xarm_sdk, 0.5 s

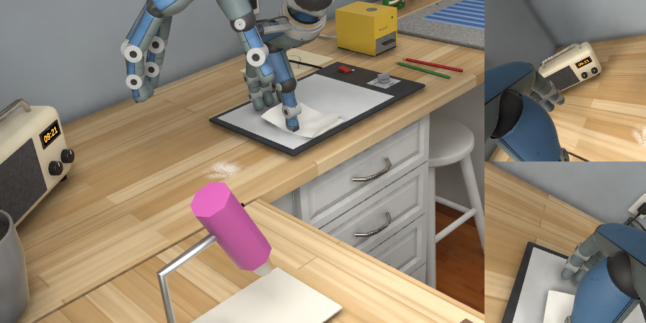R 720 -258 796, 1 -1 -100, 51 -86 1, 108, tips 26 1 198, 37 129 199, 7 139 199, -22 130 194. L 793 81 1012, 0 0 -100, -100 0 0, 154, tips 27 17 196, 37 -167 198, 7 -168 200, -22 -169 194. Camera 619 1021 1368, 13 -87 -47, -99 -8 -11
right.set_servo_cartesian([720.0, -258.4, 796.5, 179.2, -0.4, 30.6])
right.set_gripper_position(595)
right.move_thumb(25.6, 0.8, 197.7)
right.move_index(37.0, 129.2, 199.5)
right.move_middle(6.7, 139.2, 199.2)
right.move_ring(-22.3, 130.2, 194.1)
left.set_servo_cartesian([792.9, 80.8, 1012.1, 179.9, -0.1, -90.1])
left.set_gripper_position(850)
left.move_thumb(26.5, 17.4, 196.4)
left.move_index(37.1, -167.2, 198.4)
left.move_middle(7.0, -167.8, 199.5)
left.move_ring(-22.0, -168.6, 193.6)

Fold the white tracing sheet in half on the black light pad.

right.set_servo_cartesian([716.6, -256.3, 796.4, 175.6, 0.3, 30.5])
right.set_gripper_position(592)
right.move_thumb(26.1, 8.9, 197.7)
right.move_index(37.1, 141.8, 199.6)
right.move_middle(6.7, 142.0, 199.3)
right.move_ring(-22.3, 142.6, 194.1)
left.set_servo_cartesian([793.4, 80.4, 1011.9, 179.9, 0.0, -90.0])
left.move_index(37.1, -167.1, 198.5)
